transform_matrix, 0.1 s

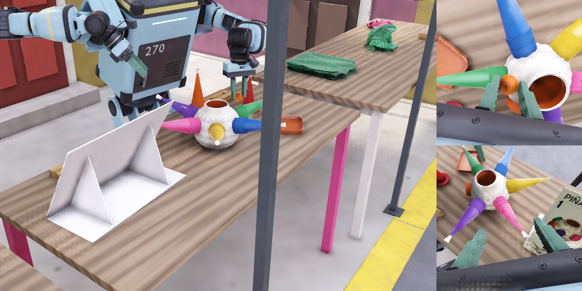R 357 -281 317, 45 47 -76, 81 -58 12, 80. L 508 28 195, 4 -4 -100, -36 -93 2, 31. Base. Camera 1599 -1102 797, -65 61 -46, 68 73 0
right matrix: 0.377 0.807 0.454 0.357 0.667 -0.577 0.471 -0.281 0.642 0.125 -0.756 0.317; gripper: 0.080
left matrix: 0.930 -0.365 0.041 0.508 -0.363 -0.931 -0.036 0.028 0.051 0.018 -0.999 0.195; gripper: 0.031
base: 0.000 0.000 0.000

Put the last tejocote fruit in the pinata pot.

right matrix: 0.378 0.807 0.454 0.357 0.667 -0.577 0.471 -0.282 0.642 0.125 -0.756 0.317
left matrix: 0.959 -0.282 0.027 0.490 -0.281 -0.959 -0.027 -0.010 0.033 0.019 -0.999 0.203; gripper: 0.030
